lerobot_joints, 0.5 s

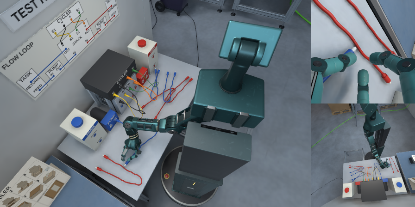R joints -97 25 63 39 -106 -12, -136 434 879, -71 29 -64, 3 92 38, 24, tips 0 -21 152, 18 10 152, -17 10 153. Torso joints 761. Base. Camera -352 100 2055, 47 19 -86, 27 -96 -6
{"j1.pos": -96.6, "j2.pos": 24.9, "j3.pos": 62.6, "j4.pos": 38.7, "j5.pos": -105.9, "j6.pos": -12.1, "grip.pos": 17, "thumb_x.pos": 0.0, "thumb_y.pos": -20.9, "thumb_z.pos": 152.3, "index_x.pos": 17.7, "index_y.pos": 10.2, "index_z.pos": 152.5, "middle_x.pos": -17.5, "middle_y.pos": 10.1, "middle_z.pos": 152.6, "t1.pos": 760.5, "forward.pos": 0.0, "left.pos": 0.0, "turn_left.pos": 0.0}

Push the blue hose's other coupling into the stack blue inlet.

{"j1.pos": -99.0, "j2.pos": 27.6, "j3.pos": 49.4, "j4.pos": 37.8, "j5.pos": -96.7, "j6.pos": -17.6, "grip.pos": 17, "thumb_x.pos": 0.0, "thumb_y.pos": -21.2, "thumb_z.pos": 152.6, "index_x.pos": 18.4, "index_y.pos": 10.9, "index_z.pos": 152.7, "middle_x.pos": -17.7, "middle_y.pos": 10.5, "middle_z.pos": 152.7, "t1.pos": 760.5, "forward.pos": 0.2, "left.pos": 0.0, "turn_left.pos": 0.0}
